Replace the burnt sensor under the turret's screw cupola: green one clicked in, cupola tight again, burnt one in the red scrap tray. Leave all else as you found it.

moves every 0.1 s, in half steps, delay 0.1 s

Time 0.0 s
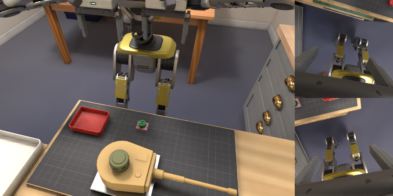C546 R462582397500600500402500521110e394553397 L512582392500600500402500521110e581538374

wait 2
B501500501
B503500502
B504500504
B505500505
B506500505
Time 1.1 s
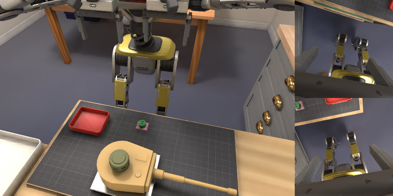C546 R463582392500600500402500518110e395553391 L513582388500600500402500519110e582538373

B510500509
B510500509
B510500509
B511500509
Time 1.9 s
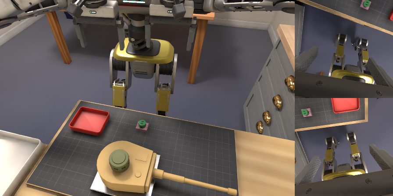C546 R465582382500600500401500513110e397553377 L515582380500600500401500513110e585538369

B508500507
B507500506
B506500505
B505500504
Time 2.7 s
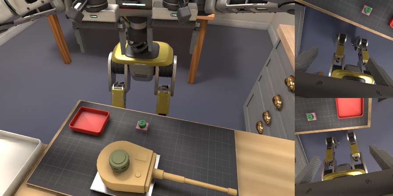C546 R466582376500600500401500510110e399553369 L516582376500600500401500510110e587538367

hold
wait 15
L499502496500502500475
L497504491
L493506481500504500500
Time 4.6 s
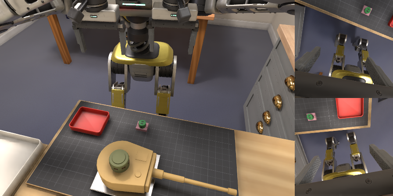C546 R466582376500600500401500510110e399553369 L516582376500600500401500511101e587538366

L488508472500508500500
L482512462500510500500
L478514450500512500500
L473516442500514500500
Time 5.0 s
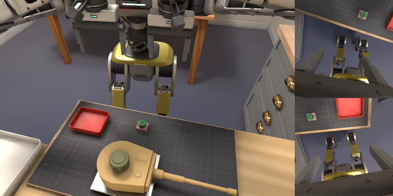C546 R466582376500600500401500510110e399553369 L513584370500600500401500516085e584540364

L467520437498516501500
L466520436498516501500
L469518437498516501500
L472518438500516500500
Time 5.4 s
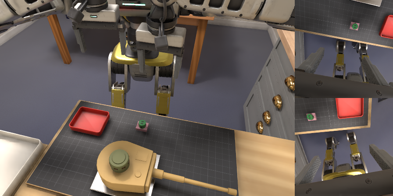C546 R466582376500600500401500510110e399553369 L506588355500600500404500528085e578544359

L472518438500516500500
L469516437498516501500e464506483
L467516437498516501500
L465516438498516501500
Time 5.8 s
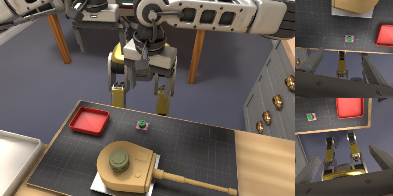C546 R466582376500600500401500510110e399553369 L500592341500600500408500540085e571547355

L465518438498516501500
L467518437498518501500
L469516437498518501500
L472518433500516500500
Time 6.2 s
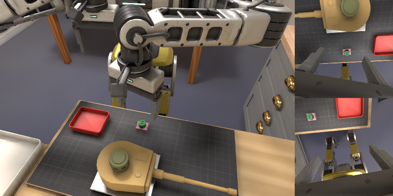C546 R466582376500600500401500510110e399553369 L493595329500600500413500550085e561549351

L473518435500516500500
L473516442498514501500
L474514450498512501500
L480512461498510501500
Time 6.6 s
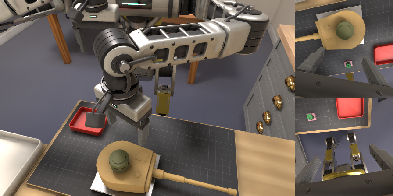C546 R466582376500600500401500510110e399553369 L486599314500600500421500561085e550552349

L485510469498508501500
L491506480498506501500
L495502487
hold
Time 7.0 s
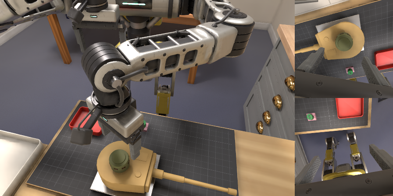C546 R466582376500600500401500510110e399553369 L484601308500600500424500565085e543553349

L499500498
hold
hold
L499504498500500500481
L497508497
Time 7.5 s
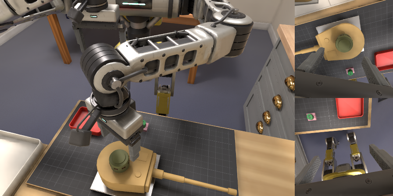C546 R466582376500600500401500510110e399553369 L483601308500600500424500565082e543553349

L496512495e494498502
L496510495
L497508497
L497508497
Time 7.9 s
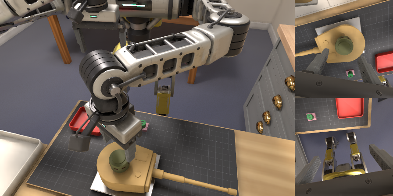C546 R466582376500600500401500510110e399553369 L483604307500600500424500565066e541554349

L497510497
L496510495
L497510497
L499510496
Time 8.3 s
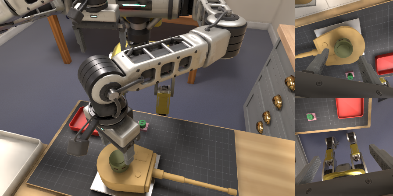C546 R466582376500600500401500510110e399553369 L482606306500600500424500565066e540555349

L499512496
L499512496
L499512498
L499510498
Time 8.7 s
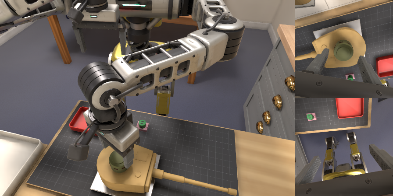C546 R466582376500600500401500510110e399553369 L482608305500600500424500565066e539556349

L499512498
L499512498
L500512500
L500512500
